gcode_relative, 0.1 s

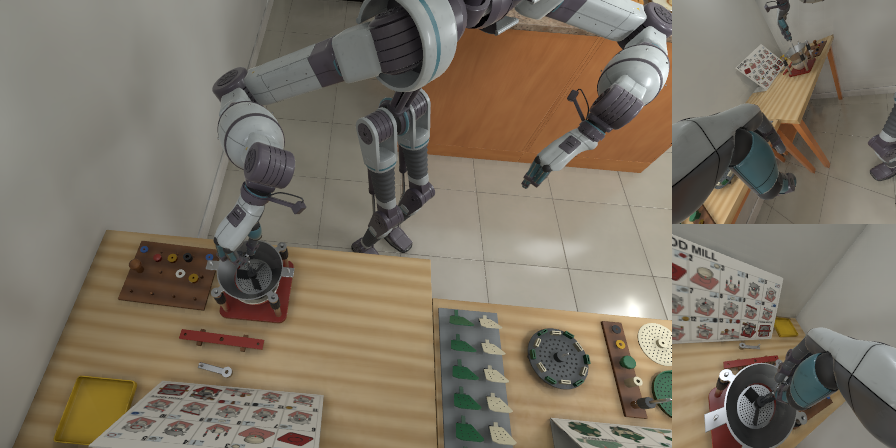R 113 -737 245, 0 0 -100, 1 -100 0, 5, tips 22 46 154, 33 71 155, 9 71 155. L 414 23 225, -2 -2 -100, 2 100 -2, 23, tips 21 -28 153, 22 -88 154, 9 -54 93. Base. Camera 552 -855 1113, -36 34 -87, 64 77 3

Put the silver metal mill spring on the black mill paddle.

T1 G91 G1 X0.5 Y-0.1 Z-0.7 A0.0 B0.0 C0.0 S0.0
T2 G91 G1 X0.0 Y0.0 Z0.0 A0.0 B0.0 C0.0 S23.3
